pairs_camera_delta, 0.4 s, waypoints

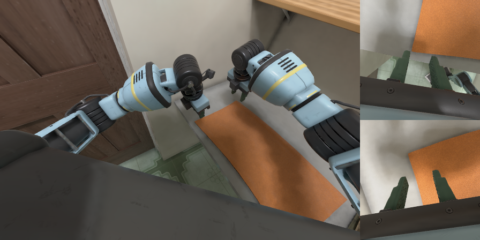R 266 -115 587, 26 43 86, 49 71 -50, 45. L 75 -35 522, 27 43 86, 48 71 -51, 36. Base. Head 14 55. Camera 1308, 0 -57 -82

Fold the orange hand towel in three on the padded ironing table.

R: position x=+0 y=+0 z=-1 rotation rx=+0.3 ry=-0.1 rz=+0.1 | L: position x=+0 y=+0 z=+0 rotation rx=+0.1 ry=+0.3 rz=+0.2 | base forward=+1 left=+0 turn_left=+0.7
